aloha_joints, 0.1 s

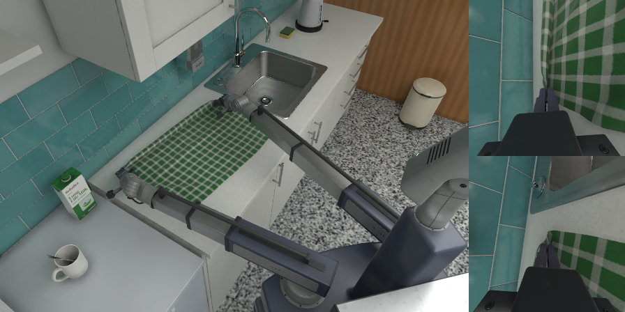R joints -24 233 235 -1 -32 77, 1027 269 21, 78 34 -53, -37 -43 -82, 2. L joints 50 127 124 39 -42 -119, 663 735 21, 80 29 -53, -37 -46 -81, 2. Torso joints 568. Camera -328 482 1123, 66 -15 -74, -22 -98 0
[0.866, 0.127, 0.124, 0.676, -0.741, -2.082, 0.03, -0.423, 0.233, 0.235, -0.014, -0.556, 1.337, 0.03, 0.568]

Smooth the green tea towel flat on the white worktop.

[0.835, 0.129, 0.126, 0.495, -0.643, -2.012, 0.00, -0.436, 0.234, 0.236, -0.022, -0.555, 1.378, 0.00, 0.568]
